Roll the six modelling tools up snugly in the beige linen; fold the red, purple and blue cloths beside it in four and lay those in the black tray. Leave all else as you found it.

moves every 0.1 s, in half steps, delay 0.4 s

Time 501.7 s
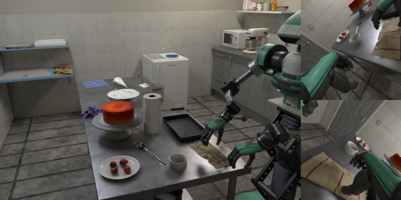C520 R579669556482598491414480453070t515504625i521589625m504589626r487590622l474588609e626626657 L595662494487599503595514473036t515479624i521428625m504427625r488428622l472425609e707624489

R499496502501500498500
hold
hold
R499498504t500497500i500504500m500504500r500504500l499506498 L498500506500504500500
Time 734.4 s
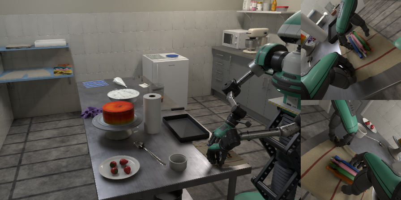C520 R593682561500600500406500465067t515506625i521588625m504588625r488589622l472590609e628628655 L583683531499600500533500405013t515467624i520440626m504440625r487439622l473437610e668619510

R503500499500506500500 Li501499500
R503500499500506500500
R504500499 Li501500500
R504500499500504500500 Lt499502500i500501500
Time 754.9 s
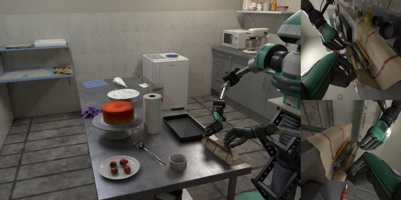C520 R579670581422551463543499410000t513538625i521550625m504550626r487547622l472549609e641621693 L597668544420551468538501408000t515458622i521443625m504444624r488447622l473444610e720637502

R507508505490500522500t503514495 L509508505490500522500
R505508504490500522500 L509510505490500522500
R507510505490500522500 L508510503490500522500
R508508503490500522500 L508510503490500522500
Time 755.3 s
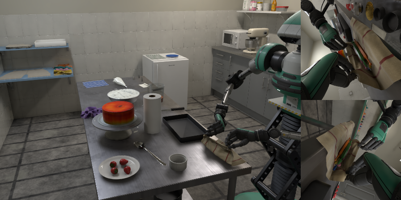C520 R580671582416536460543499410000t513538625i521550625m504551626r487547622l472549609e648627693 L598669545413535465538501407000t515458622i521443625m504444624r488447622l473444610e726641509

R507508505491500520500 L508510503491500520500
R506510502491500520500m501495498 L508510503491498520500
R506510502490500522500 L508512503490498522500
R506510502490500522500 L508512503490500522500
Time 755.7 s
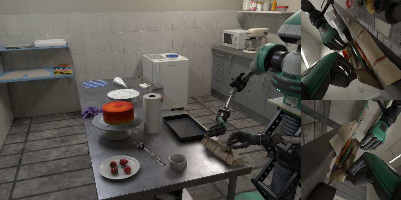C520 R582672583411519458543500410000t513538625i521550625m504550626r487547622l472549609e653631692 L600670545409519463537501407000t515458622i521443625m504444624r488447622l473444610e732644518

R506508502493500521500 L506510502490500522500
R504506501494500517500 L506508502492500516500
R503506503493500513500 L504506501493500513500
L502504501
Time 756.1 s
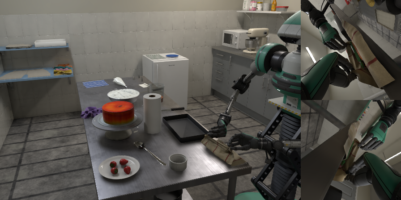C520 R583673583410502457543500410000t513538625i521550625m504550626r487547622l472549609e656634690 L601672546407502462538500407000t515458622i521443625m504444624r488447622l473444610e735647528

R502502501499502502500
hold
R500500500
hold
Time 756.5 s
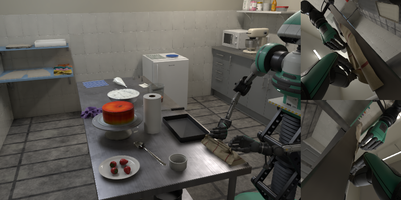C520 R584674584410490457543500410000t513538625i521550625m504550626r487547622l472549609e658636687 L602673547408489463537500407000t515458622i521443625m504444624r488447622l473444610e735648533

hold
L502500501
L502502501
R502502501 L502504501
L503506499
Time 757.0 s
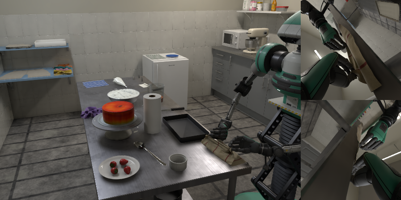C520 R584674584410490458543501410000t513538625i521550625m504550626r487547622l472549609e658636687 L602673547408489463537499407000t515458622i521443625m504444624r488447622l473444610e735648533

R502502501 L503506499
R502502501 L502506501
L502504501
R502502501 L504504501
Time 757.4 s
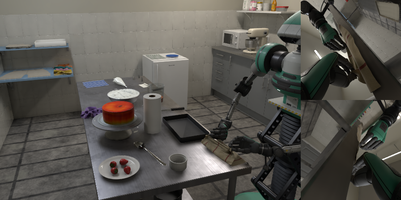C520 R584675584410490458543501410000t513538625i521550625m504550626r487547622l472549609e658636687 L603674547408489463537500407000t515458622i521443625m504444624r488447622l473444610e735648533

hold
hold
hold
R503500499t503511497i499494498m500498498r500502500l499502501 L498500499t501498500i500502500m500499500r500498500l499499500
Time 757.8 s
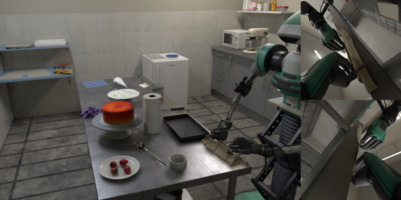C520 R584675584410490458543501410000t513538625i521550625m504550626r487547622l472549609e658636687 L603675547408489463537499407000t515458622i521443625m504444624r488447622l473444610e735648533

R506502496t502499499i500506501m499508500r499511501l498509501 L496500501t500508502i500494501m500492501r500491501l499491501
R506502494t502486500i500518502m499519500r499521501l499520501 L497500501t500519503i500486501m500487501r500483500l500487500
R505500491t502481500i500519500m500522500r499523501l500522500 Lt499522502i500483500m500487500r500482500l500486500
R503498492t501483500i500520499m500516499r501513499l501515499 L502500501m500489500l501488499
R503498492t500492499i500512498r501508499l501508499 Li500495500r500494500l500491499
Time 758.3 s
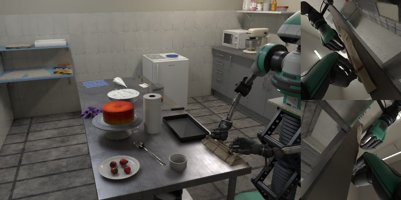C520 R585675583410490458543501409000t513538625i521550626m504552626r487550622l471552610e659637687 L603675547408489463538499407002t516459623i521442625m504442625r487444622l472442610e735648534

Rr501504499l501505499 L502500501
R503500497
Rr500502500
hold
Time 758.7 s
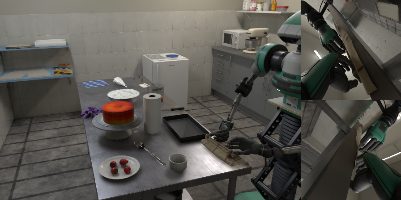C520 R586675582410490458542501409039t515520624i521573626m504574625r487571622l472574610e659637686 L603676547408489463538499407038t515480625i521426625m504427625r487426622l472426609e735648534

hold
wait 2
R502498501 L504498501
R504498501 L506498502
R508500503 L508500503
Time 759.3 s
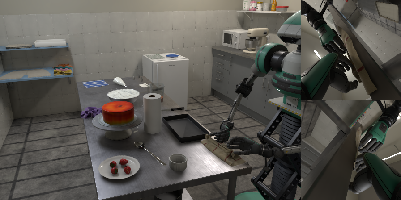C520 R586675581410490458543501409040t515519624i521575625m504574625r487575622l472577609e660638686 L603676547408489463538499407040t515481625i521426626m504426625r487425622l472423609e735648534

R509500503 L508500503
R511498504 L509498503
R511498504 L509498503
R509500503 L509500503
R509500503 L509500503
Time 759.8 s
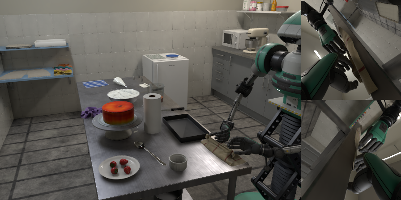C520 R587675582410490458543501409040t515519624i521575625m504574625r487575622l472577609e661638687 L604676547408490463537499407040t515481625i521426626m504426625r487425622l472423609e736648534

R513498505 L509498503
R515496505 L510496501
R518494508 L513494498
R521494512 L517494495
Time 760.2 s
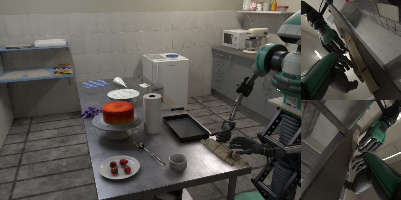C520 R589675583410490458542501409040t515519624i521575625m504574625r487575622l472577609e662637688 L606675548408490463537499407040t515481625i521426626m504426625r487425622l472423609e738647535

R523494512 L518494496
R524494510 L517492495
R518494508 L513494494
R513496507 L508494494
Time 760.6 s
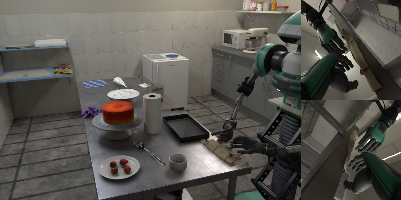C520 R593675584410490458543501410040t515519624i521575625m504574625r487575622l472577609e665637690 L609675548408490463537499407040t515481625i521426626m504426625r487425622l472423609e741646534

R507498505
hold
hold
hold
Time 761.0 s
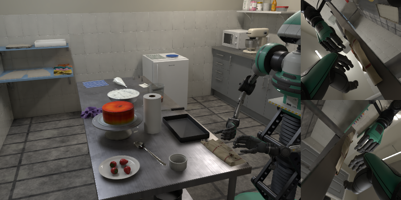C520 R597673586410490458543501410040t515519624i521575625m504574625r487575622l472577609e668635693 L612673547408490463537499407040t515481625i521426626m504426625r487425622l472423609e744645533

R496492499502502494500 L500490500504500495500
R496482499505504487500 L501480498507500487500
R496468499508506477500 L499468496510500478500
R496460499511508470500 L498462495514500473500
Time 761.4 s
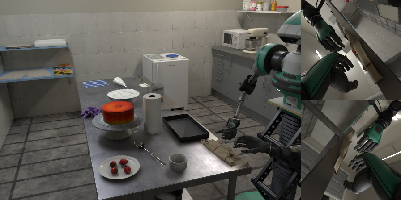C520 R598673587410490458543501409040t515519624i521575625m504574625r487575622l472577609e668635693 L612673547408489463537499407040t515481625i521426626m504426625r487425622l472423609e744645533

R492458497511508468500 L496458494515500469500
R490462499511508468500 L494462492515500469500
R484470497511506468500 L489470490515500469500
R480480495512502466500e501516479 L482480490516500467500
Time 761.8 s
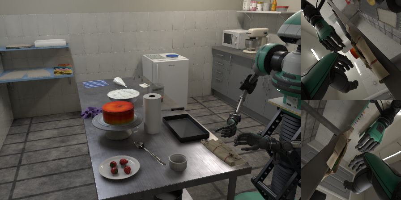C520 R596668586408505461539500408040t515519624i521575625m504574625r487575622l472577609e671634695 L612668546407505462538501407040t515481625i521426626m504426625r487425622l472423609e745642525

R476488496510502465500e487516476 L479488488516500467500
R474492495510500465500e474514476 L477492488516500467500
R472492495512500466500e462510476 L477492488514500467500
R472492496512500466500 L477492486514500467500
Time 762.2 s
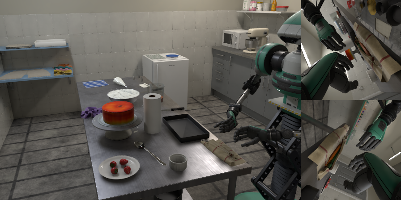C520 R594663586411530467535499406040t515519624i521575625m504574625r487575622l472577609e675637693 L610663545412530464538502408040t515481625i521426626m504426625r487425622l472423609e739638509

R474492495512502466500 L477494486516500467500
R474494495512502466500 L477494486516500467500
R472494495512502466500 L477492486516500467500e447480477
R470494494510500465500 L477494486516500467500e448484486
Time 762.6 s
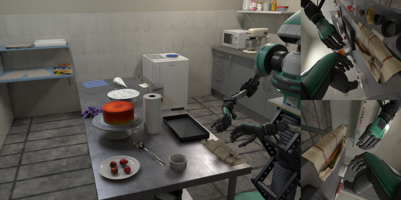C520 R588662585421554470534498406040t515519624i521575625m504574625r487575622l472577609e667639688 L605662542422553468539502408040t515481625i521426626m504426625r487425622l472423609e726632497

R468498493510500465500 L475496487516500467500e446486492
R466502494511500468500 L471500486514498467500e442488497
R465508492511502468500 L467508484514498467500
R463512489512502466500 L464512483513500469500
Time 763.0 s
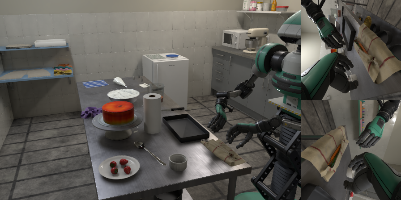C520 R583662584437574476533497405040t515519624i521575625m504574625r487575622l472577609e656639681 L601662539437573475540503408040t515481625i521426626m504426625r487425622l472423609e714627491

R462512489514500467500 L464512483513500469500
R462512487514500467500 L464512483514500467500
R462512489512500466500 L464512483514500467500
R460512488511502468500 L462512480514498467500
